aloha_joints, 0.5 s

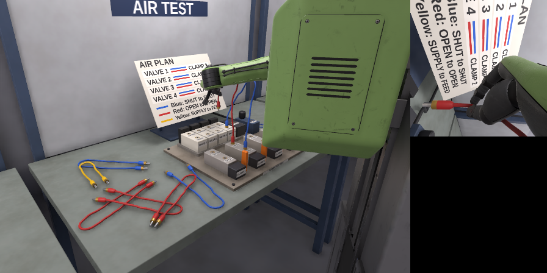R joints -15 75 106 -89 41, 371 -645 1068, -36 -76 -54, 83 -52 18, 0, tips 20 38 125, 21 56 126, 6 33 91, -10 39 106. Torso joints 779. Base. Camera 101 489 1361, 26 -88 -39, -96 -28 0
[-0.269, 1.305, 1.855, -1.562, 0.712, 0.00, 0.020, 0.038, 0.125, 0.021, 0.056, 0.126, 0.006, 0.033, 0.091, -0.010, 0.039, 0.106, 0.779, 0.000, 0.000, 0.000]

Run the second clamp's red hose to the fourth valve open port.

[-0.265, 1.311, 1.859, -1.570, 0.709, 0.00, 0.020, 0.041, 0.124, 0.021, 0.054, 0.125, 0.006, 0.033, 0.091, -0.010, 0.037, 0.104, 0.763, 0.000, 0.000, 0.000]
